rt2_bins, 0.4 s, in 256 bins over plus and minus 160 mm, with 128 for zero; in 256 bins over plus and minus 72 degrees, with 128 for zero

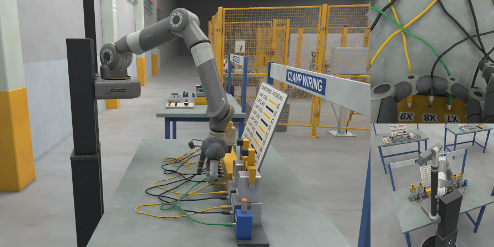R 396 -434 898, -12 6 -99, 15 99 4, 0, tips 0 -12 157, 30 96 175, 0 8 160, -30 97 175. Base. Camera 60 -1640 1409, 19 96 -22, 98 -19 0

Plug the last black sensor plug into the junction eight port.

0 134 126 125 128 128 128 255 128 128 128 128 128 129 128 128 128 128 127 129 128 128 128
